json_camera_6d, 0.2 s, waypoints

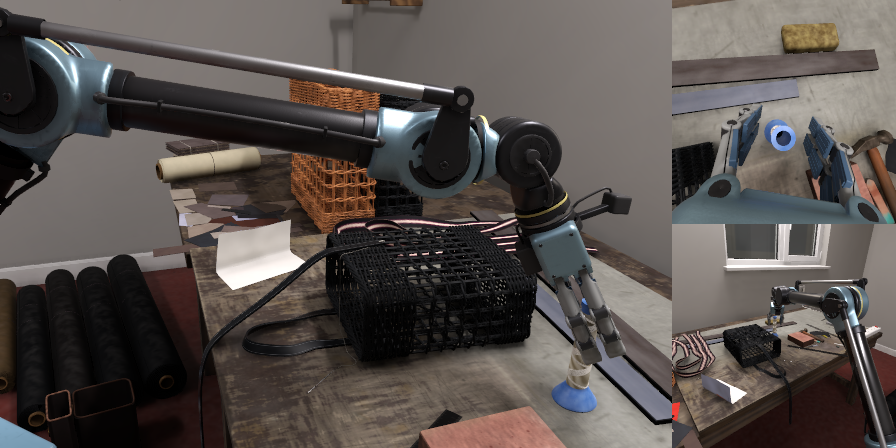R 325 132 736, 45 86 24, -19 35 -92, 70. Camera 496, 1 -93 -36
{"arm": {"position": [0.325, 0.132, 0.736], "rotation": [0.873, -0.369, -0.319, -0.186, 0.354, -0.917], "gripper": 0.070}}

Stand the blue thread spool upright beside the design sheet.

{"arm": {"position": [0.325, 0.133, 0.736], "rotation": [0.870, -0.375, -0.322, -0.186, 0.356, -0.916], "gripper": 0.030}}
